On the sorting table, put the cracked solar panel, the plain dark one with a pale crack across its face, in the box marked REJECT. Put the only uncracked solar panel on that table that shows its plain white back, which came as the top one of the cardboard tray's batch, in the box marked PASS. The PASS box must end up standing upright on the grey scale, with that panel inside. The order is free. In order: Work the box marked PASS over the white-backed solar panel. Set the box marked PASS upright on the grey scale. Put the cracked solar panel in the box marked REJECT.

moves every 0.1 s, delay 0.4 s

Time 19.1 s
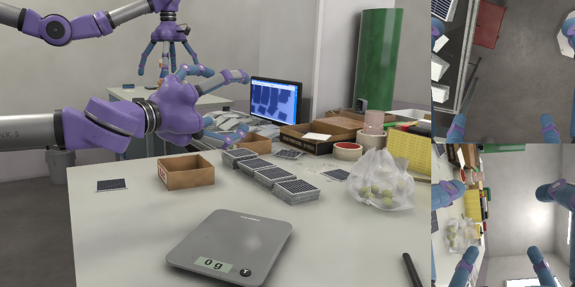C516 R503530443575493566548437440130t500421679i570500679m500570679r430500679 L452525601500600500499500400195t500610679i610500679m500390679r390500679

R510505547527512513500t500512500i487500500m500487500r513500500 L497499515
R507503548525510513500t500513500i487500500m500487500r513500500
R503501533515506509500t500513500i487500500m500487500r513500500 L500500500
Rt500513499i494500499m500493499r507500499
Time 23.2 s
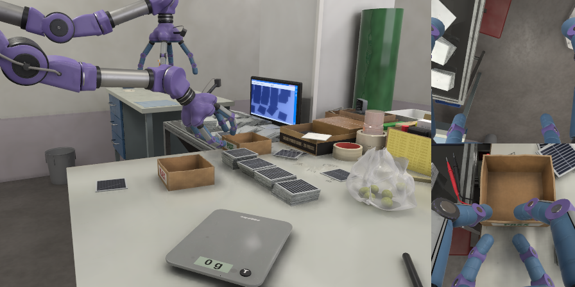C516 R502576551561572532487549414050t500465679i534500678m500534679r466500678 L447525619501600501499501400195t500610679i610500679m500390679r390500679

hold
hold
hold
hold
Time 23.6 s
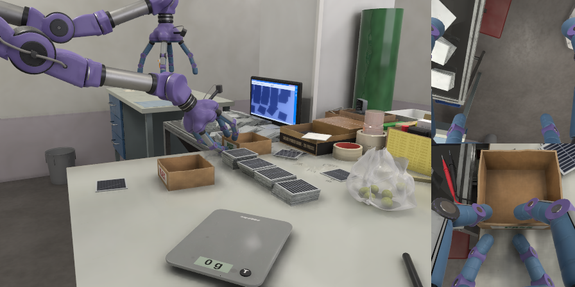C516 R504580552562572532487549414049t500465679i534500678m500534679r466500678 L447525619501600501499501400195t500610679i610500679m500390679r390500679

Rt500513500i489500501m500488500r511500501
hold
Rt500507500i488500500m500489500r512500500
Rt500504499m500494499
Rt500506497i493500496m500493496r508500496
Rt500511494i487500492m500487492r514500491
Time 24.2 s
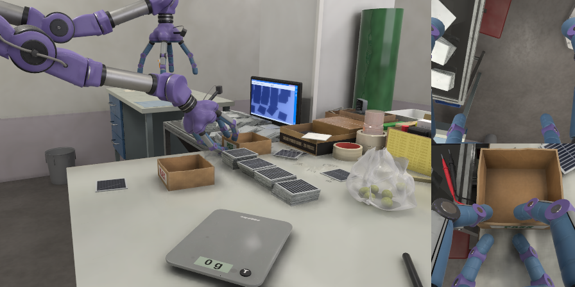C516 R504581552562572532487549414044t500469680i532500679m500532679r467500679 L447525619501600500499500400195t500610679i610500679m500390679r390500679

R502499499501501499500t500510495i488500492m500488493
R506497496501501497500i491500495r508499496
R510498491502502495500t500505498i493501496m501493496r505499498
R513499488503503493500
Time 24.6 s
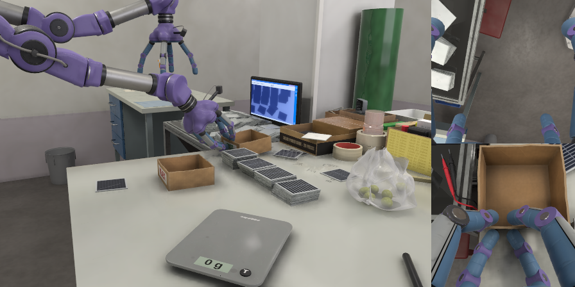C516 R504581552562572532487549414023t500479679i520500679m500521678r479500679 L447525619501600500499500400195t500610679i610500679m500390679r390500679

R513502488503503493500i494501497m502494497r504499498
R512504490503502494500t500502499i496501498m502495498r502499499
R509503494502501495500t500501499i498501499m502497499r500499500
Rt500501500i499502500m502499500r499499502
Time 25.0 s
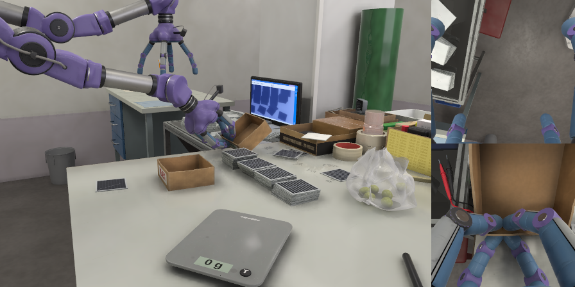C516 R506580550565569532488551415008t500486675i513499673m499513674r487500674 L447525619501600500499500400195t500610679i610500679m500390679r390500679

Rt500499500i500502500m502500500r497499502
R500500500i500502500m502501500
Rt500498501i502502501m502502501r496499501
Rt500498501i502502501m502502501r497499501
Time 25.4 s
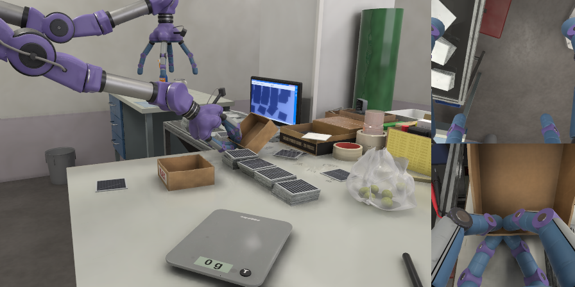C516 R511581546572562533490556418007t500486675i513499674m499513674r487500674 L447525619501600500499500400195t500610679i610500679m500390679r390500679

Rt500500501i501500500m501501500r501500499
Rt500501500i499500500m500499500r503500499
Rt500502499i497500499m500498499r504500498
Rt500500499i498500499m500499500r502500499
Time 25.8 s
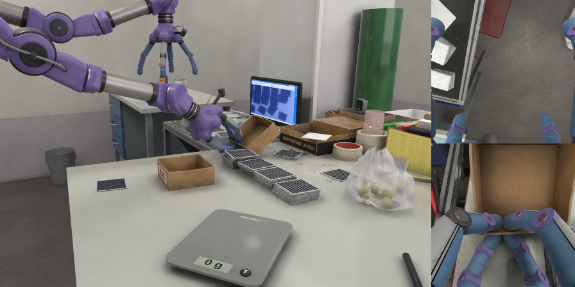C516 R511581546572561533490556418011t500485676i515500675m499515675r483500676 L447525619501600500499500400195t500610679i610500679m500390679r390500679

Rt500493501i506500501m500506502r495500501
Rt500485502i514501502m500515503r486500503
Rt500484502i517501503m500517503r483500503
Rt500489501i514501502m501514502
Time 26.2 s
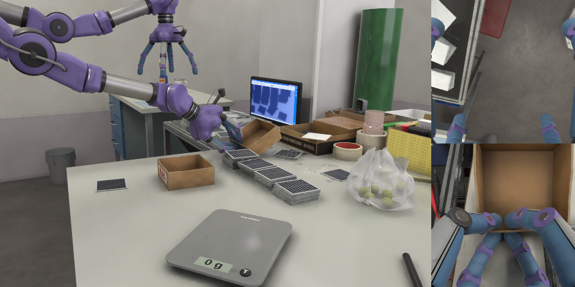C516 R511581546572561533490556418012t500484677i516500676m500515675r483500676 L447525619501600500499500400195t500610679i610500679m500390679r390500679

Rm500507501
Rt500499500i502500500
hold
R499497499
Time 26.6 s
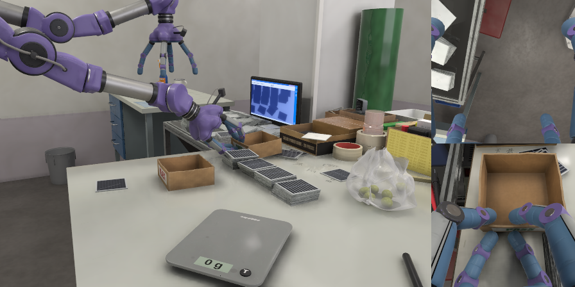C516 R512581546572561533490556418037t500471678i528500678m500527678r472500678 L447525619501600500499500400195t500610679i610500679m500390679r390500679

R497489498i499500500
R494483497
R493479497
R492477497
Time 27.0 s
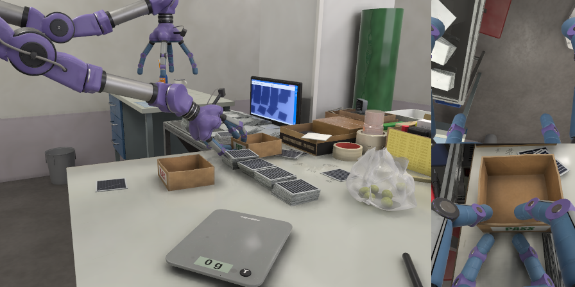C516 R511581546572561533490556418049t500466679i535500679m500534679r466500679 L447525619501600500499500400195t500610679i610500679m500390679r390500679

R494481497
hold
hold
R500500500
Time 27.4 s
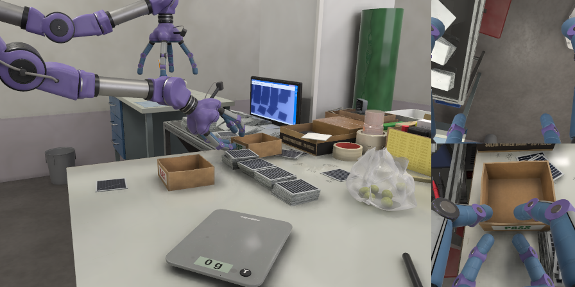C516 R509574545572561533490556418049t500466678i534500679m500534679r466500679 L447525619501600500499500400195t500610679i610500679m500390679r390500679

R500499500
R499498500501499499500t500492500i508500500m500507500r492500500
R494491501502491497500t500480500i520500500m500519500r480500500
R487484501504483495500t500470500i530500500m500530500r470500500
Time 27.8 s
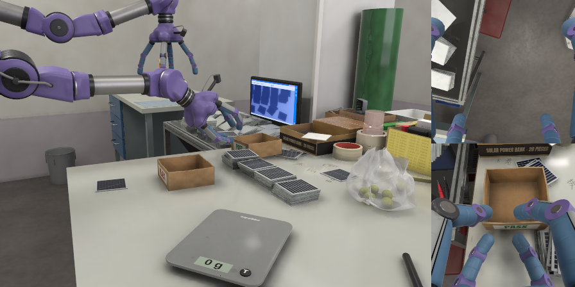C516 R508570544572561533490556418049t500466678i534500679m500534679r466500679 L447525619501600500499500400195t500610679i610500679m500390679r390500679

R487478502506481492500t500466500i536500500m500536500r465500500
R490474505507484491500t500465500i537500500m500538500r463500500
R492472507507488491500t500467500i538500499m500538499r462500499
R494473507507490490500t500468500i530500500m500530500r470500500
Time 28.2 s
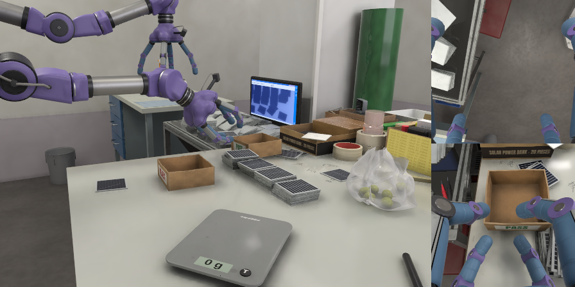C516 R507568545571560537495557418065t500457679i542500679m500541679r458500679 L447525619501600500499500400195t500610679i610500679m500390679r390500679

R497482507506492491500t500482500i521500499m500522499r478500499
R502495507505496494500t500492500i511500499
R506506507503500497500t500495499
R508512506501503499500
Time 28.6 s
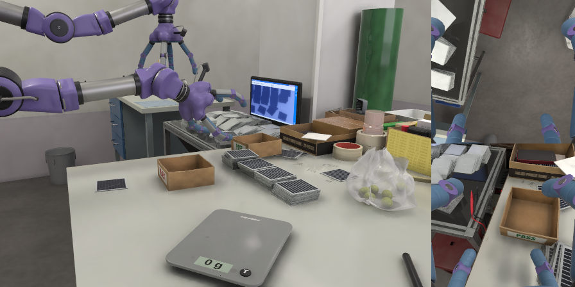C516 R502557547567548557520563425157t500411679i588500680m500588680r413500680 L447525619501600500499500400195t500610679i610500679m500390679r390500679

R508515504500503500500t500499500
R507515503
R508513502
R510507503
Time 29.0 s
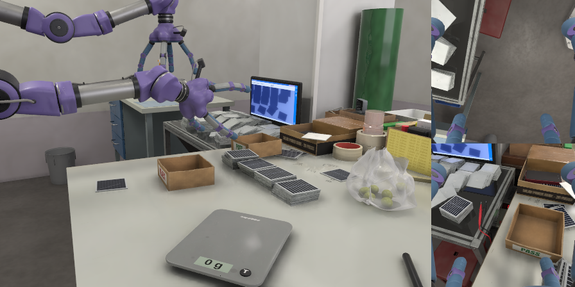C516 R502553550567537564530565431196t500391679i609500679m500610679r391500679 L447525619501600500499500400195t500610679i610500679m500390679r390500679

R512502504
R512500503
R509500502
R505500501
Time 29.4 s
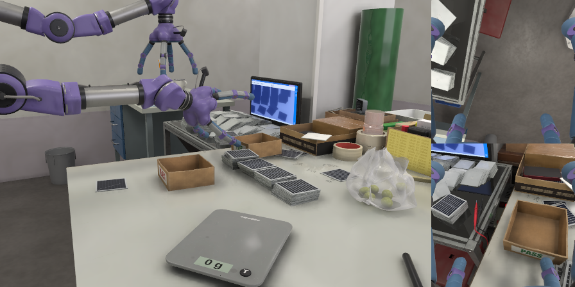C516 R505559552568537563528566430196t500390679i609500678m500610679r390500679 L447525619501600501499501400195t500610679i610500679m500390679r390500679

hold
hold
hold
R492494500504499496500
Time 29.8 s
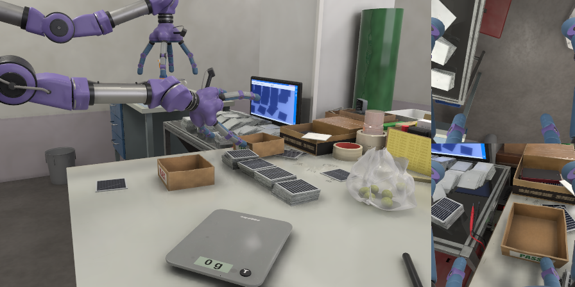C516 R510560553568537563528565430196t500390679i609500678m500610679r390500679 L447525619501600501499501400195t500610679i610500679m500390679r390500679

R485489501507497492500
R481489512506494493500
R483489527504492496500
R484491536502492498500
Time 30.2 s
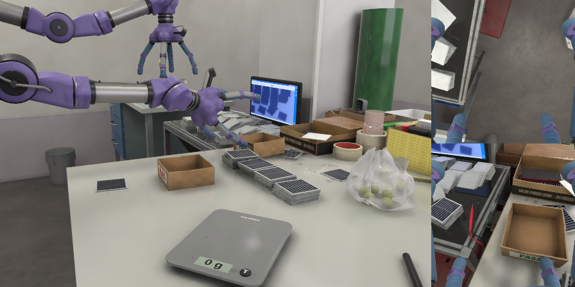C516 R510559554569537563529566430196t500390679i609500678m500610679r390500679 L447525619501600500499500400195t500610679i610500679m500390679r390500679

R486494537501493499500
R492498533500495500500
R497502529
R500506525
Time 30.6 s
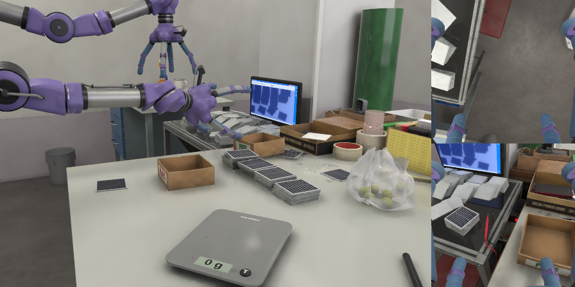C516 R502555561565526571540568439196t500390679i610500678m500610679r390500679 L447525619501600500499500400195t500610679i610500679m500390679r390500679

R501510519
R502511510
R502512503500500500500
R503511499500501500500
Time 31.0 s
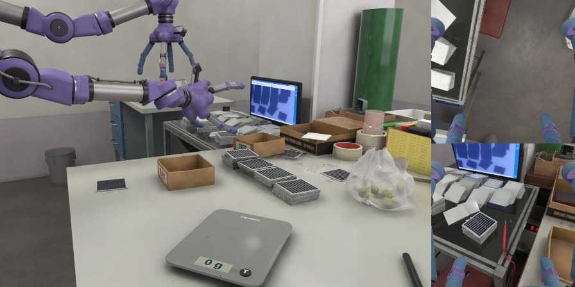C516 R499554575561526575543568441196t500390679i610500678m500610679r390500679 L447525619501600501499501400195t500610679i610500679m500390679r390500679

R505509495
R506504489500502500500
R507500485500502500500
R506499483500502500500
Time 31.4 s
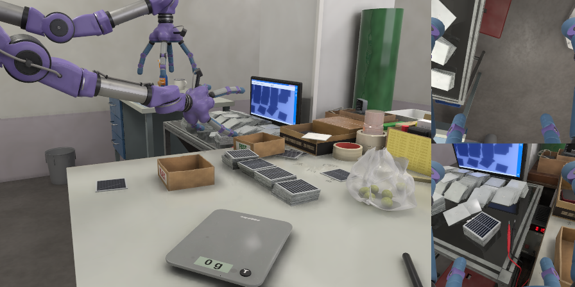C516 R500559578561525575543568441196t500390679i610500678m500610679r390500679 L447525619501600501499501400195t500610679i610500679m500390679r390500679

R507498484500502500500
R506499484500502500500
R507497485500503500500
R508498485
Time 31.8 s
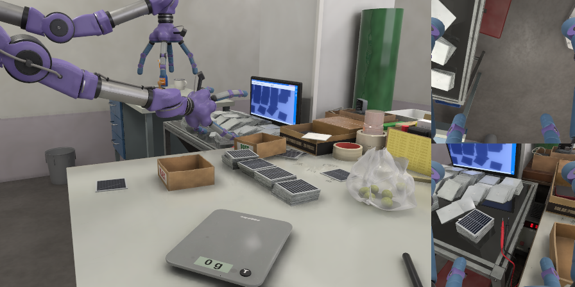C516 R502560574563525573542568440196t500390679i610500678m500610679r390500679 L447525619501600500499500400195t500610679i610500679m500390679r390500679

R509497485500502500500
R509498484500502500500
R509498485500503500500
R510498486
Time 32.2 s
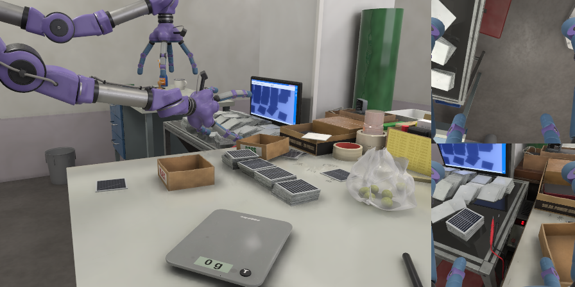C516 R505560567566526571539568439196t500390679i610500678m500610679r390500679 L447525619501600500499500400195t500610679i610500679m500390679r390500679

R508499490500502500500
R504500495
hold
R500500500
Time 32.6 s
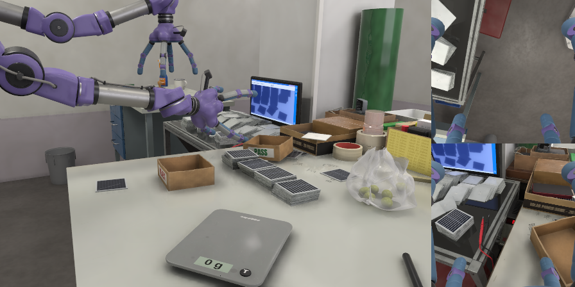C516 R510558561568526569537568437196t500390679i610500678m500610679r390500679 L447525619501600500499500400195t500610679i610500679m500390679r390500679

hold
hold
R502500505500499500500
R505501509
R507500507
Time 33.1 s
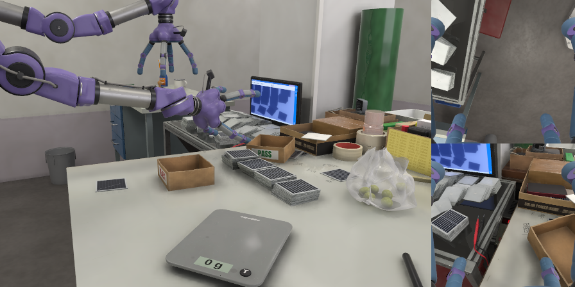C516 R511558559569526568536568437196t500390679i610500678m500610679r390500679 L447525619501600500499500400195t500610679i610500679m500390679r390500679

R507500501
R507499496500501500500
R507499494
R506499493500501500500
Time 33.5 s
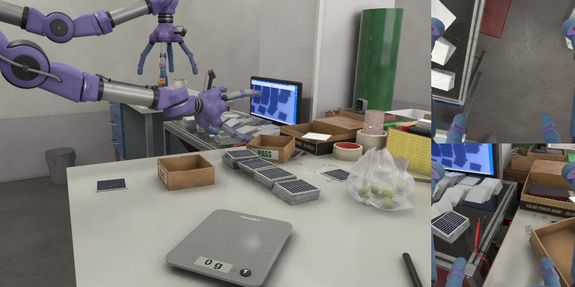C516 R513558561568526568537569437196t500390679i610500678m500610679r390500679 L447525619501600500499500400195t500610679i610500679m500390679r390500679

R506499493
R503501496499501500500
hold
R500500500
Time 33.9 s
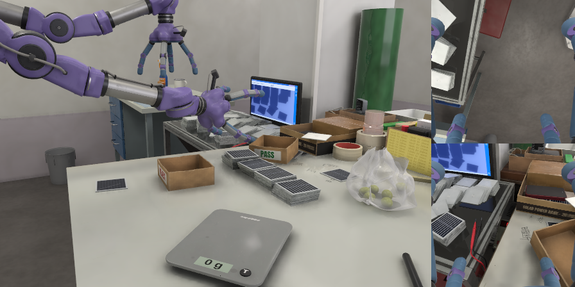C516 R516558559569525568537569437196t500390679i610500678m500610679r390500679 L447525619501600500499500400195t500610679i610500679m500390679r390500679

hold
hold
R502500497
R504501493
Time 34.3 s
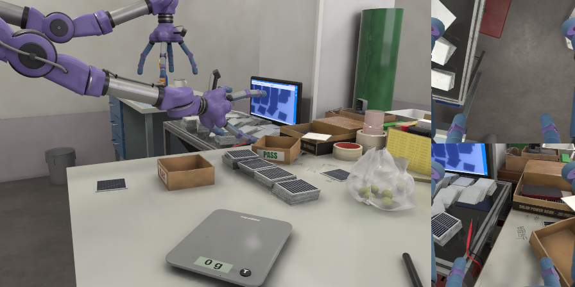C516 R517558558570526567536568436196t500390679i610500678m500610679r390500679 L447525619501600500499500400195t500610679i610500679m500390679r390500679

R505501492500501500500
R505500492
R505500493
R505500492500501500500
R505500493
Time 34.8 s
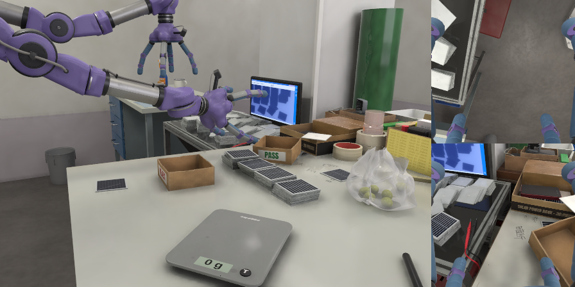C516 R518558557570526567536568436196t500390679i610500678m500610679r390500679 L447525619501600500499500400195t500610679i610500679m500390679r390500679

R504500493
R505500493
R504501493500501500500
R503500495
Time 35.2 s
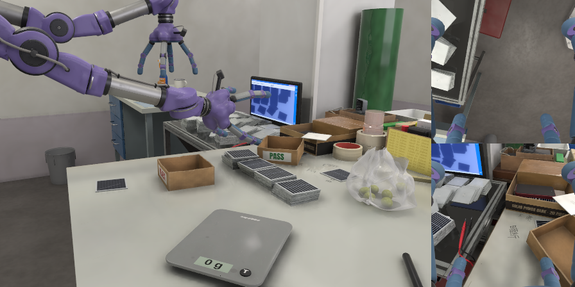C516 R520558553571526566535568436196t500390679i610500678m500610679r390500679 L447525619501600500499500400195t500610679i610500679m500390679r390500679

hold
hold
hold
hold
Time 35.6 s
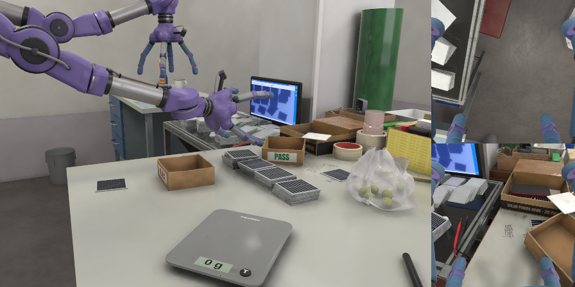C516 R522558550571526565534568435196t500390679i610500678m500610679r390500679 L447525619501600500499500400195t500610679i610500679m500390679r390500679

R499497501500499501500
R499494501499499501500
R499492498498500502500
R499491498
R500492498499500502500
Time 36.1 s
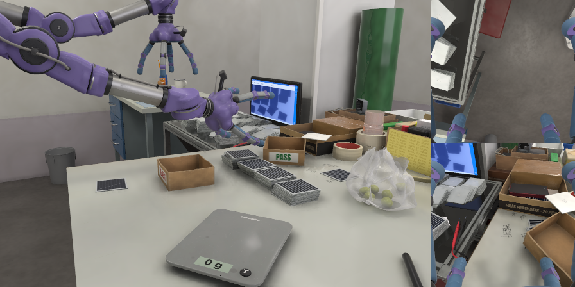C516 R522558550571526565534568435196t500390679i610500678m500610679r390500679 L447525619501600500499500400195t500610679i610500679m500390679r390500679

R501493494499501502500
R505496479499501501500
R508499464
R509500457
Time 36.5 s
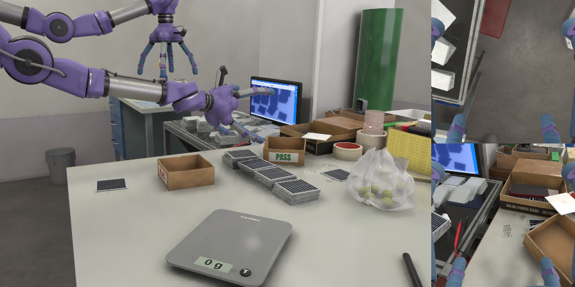C516 R522555550570529565533568434196t500390679i610500678m500610679r390500679 L447525619501600500499500400195t500610679i610500679m500390679r390500679

R508502463
R505509478
R502515493
R501514503
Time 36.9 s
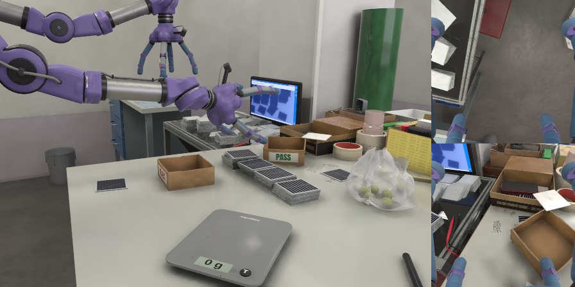C516 R525554539571531564531567433196t500390679i610500678m500610679r390500679 L447525619501600500499500400195t500610679i610500679m500390679r390500679

R502508507
R502502509
R500500510
R500498510
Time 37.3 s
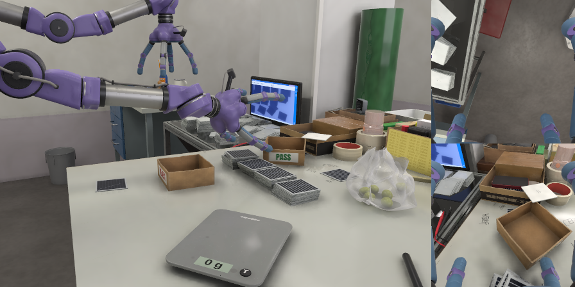C516 R526558531570531564532567433196t500390679i610500678m500610679r390500679 L447525619501600500499500400195t500610679i610500679m500390679r390500679

R499499509
R499498509
R499498510
R500498510
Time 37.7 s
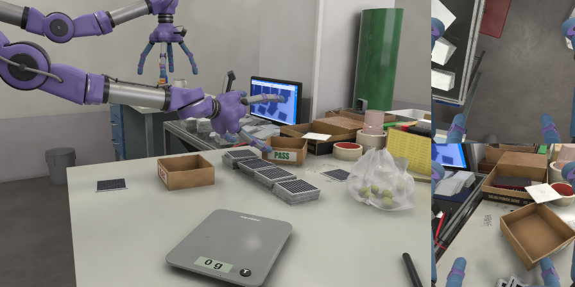C516 R527559535571530564532567433196t500390679i610500678m500610679r390500679 L447525619501600500499500400195t500610679i610500679m500390679r390500679

R500499508
R500500504
hold
hold
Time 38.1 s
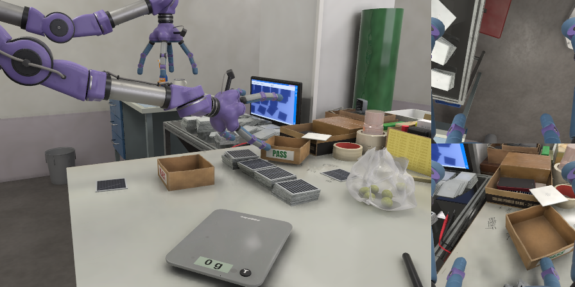C516 R526558539570530564532568433196t500390679i610500678m500610679r390500679 L447525619501600500499500400195t500610679i610500679m500390679r390500679

R497493499501500498500
R494487499503500496500
R490489508
R487493520
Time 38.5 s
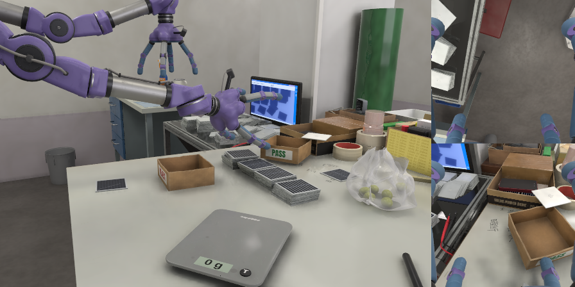C516 R526558541571530564531567433196t500390679i610500678m500610679r390500679 L447525619501600500499500400195t500610679i610500679m500390679r390500679

R485497528501500499500
R486502527
R492509518
R500513506
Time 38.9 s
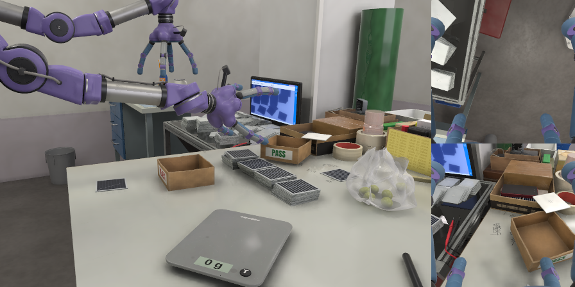C516 R523554543571527565534568435196t500390679i610500678m500610679r390500679 L447525619501600500499500400195t500610679i610500679m500390679r390500679

R504511499
R505505496
R504502495
R504501494
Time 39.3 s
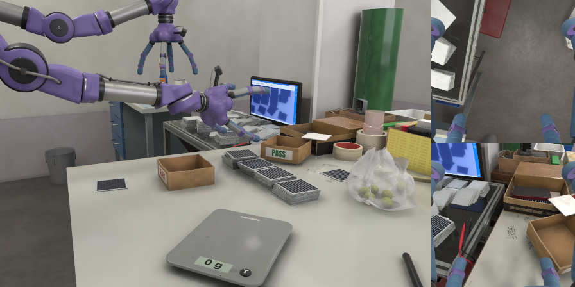C516 R519556552572526565534568435196t500390679i610500678m500610679r390500679 L447525619501600500499500400195t500610679i610500679m500390679r390500679

R504500493
R503501494
R502501496
hold
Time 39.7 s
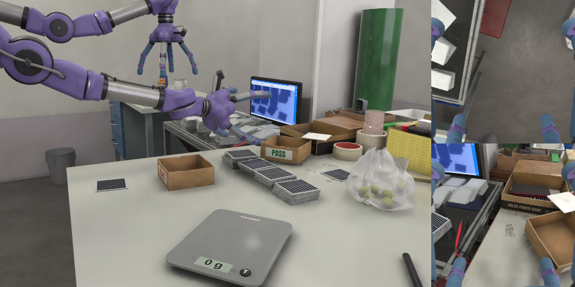C516 R521558550572525565534568436196t500390679i610500678m500610679r390500679 L447525619501600500499500400195t500610679i610500679m500390679r390500679

hold
hold
R499493501
R498486501
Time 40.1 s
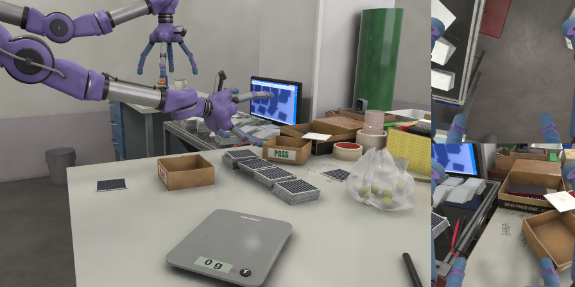C516 R522558548572526565534568435196t500390679i610500678m500610679r390500679 L447525619501600500499500400195t500610679i610500679m500390679r390500679

R502486497499500501500
R510491490
R512497489
R507505493
R503508498
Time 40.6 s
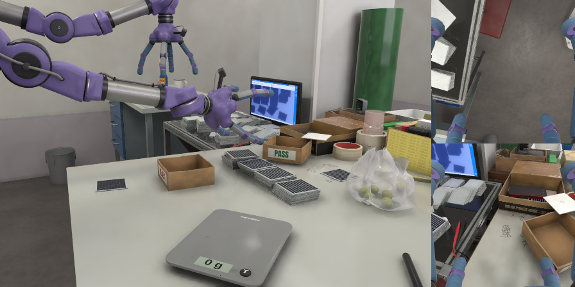C516 R521555549572526565534568435196t500390679i610500678m500610679r390500679 L447525619501600500499500400195t500610679i610500679m500390679r390500679

R502508499
R501505499
R500505499
R500503499
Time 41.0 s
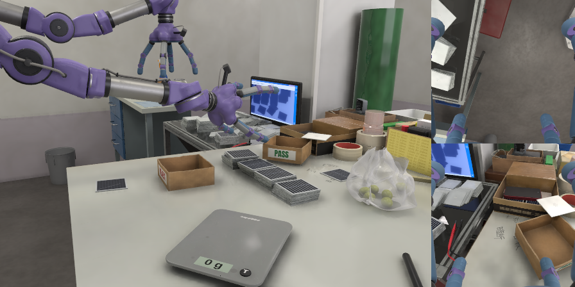C516 R525554545571527565534568435196t500390679i610500678m500610679r390500679 L447525619501600500499500400195t500610679i610500679m500390679r390500679

R500502500
hold
hold
hold
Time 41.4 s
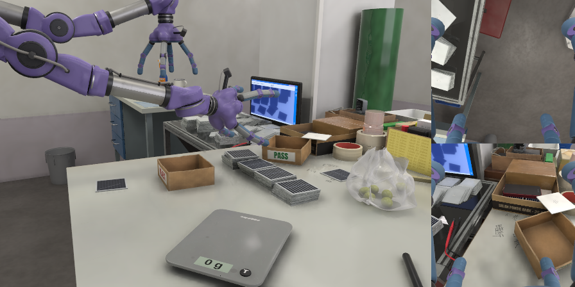C516 R525557545571527565534568435196t500390679i610500678m500610679r390500679 L447525619501600500499500400195t500610679i610500679m500390679r390500679

hold
hold
R499501500
R498501500
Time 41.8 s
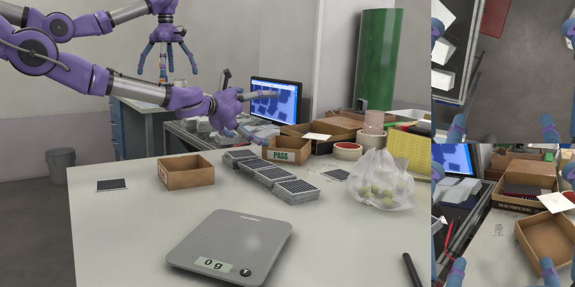C516 R525557545571527565534568435196t500390679i610500678m500610679r390500679 L447525619501600500499500400195t500610679i610500679m500390679r390500679

R498502500
hold
hold
Rm498502499
R499500499
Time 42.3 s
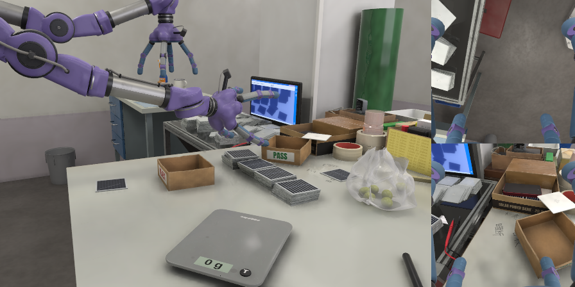C516 R525557545571527565534568435196t500390679i610500678m501609679r390500679 L447525619501600500499500400195t500610679i610500679m500390679r390500679

Rm497502499
Rm497502499
hold
R500501500m498503499
hold
